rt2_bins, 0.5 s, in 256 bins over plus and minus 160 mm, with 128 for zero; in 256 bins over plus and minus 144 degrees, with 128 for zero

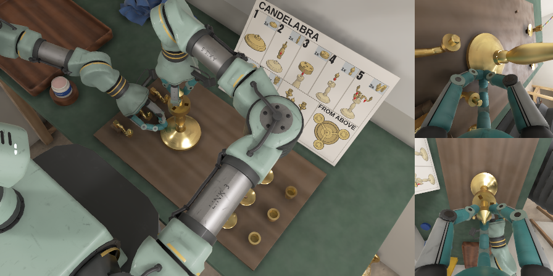R 463 66 217, 0 0 -100, -90 44 0, 22, tips 0 -18 147, 17 10 147, -16 10 146. L 439 115 42, 23 -68 -69, 22 -66 72, 0, tips 0 5 146, 5 -4 146, -5 -4 146. Base. Camera 73 -321 1011, 38 28 -88, 64 -77 3

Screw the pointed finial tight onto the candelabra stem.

0 127 128 128 128 128 73 243 128 128 128 128 128 128 127 127 128 128 128 128 128 128 128 177 128 128 128 128 128 128 128 128 128 128 128 128
